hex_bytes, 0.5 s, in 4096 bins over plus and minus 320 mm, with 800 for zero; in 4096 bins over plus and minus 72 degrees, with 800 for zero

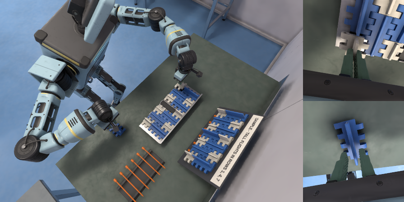R -225 892 283, 0 100 0, -61 0 -79, 24. L 170 853 534, 0 100 0, -66 0 -75, 5. Base. Camera 962, -1 90 43, 100 1 0

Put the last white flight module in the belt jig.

7FB803820800800800C86806803815800800800FFF800800800
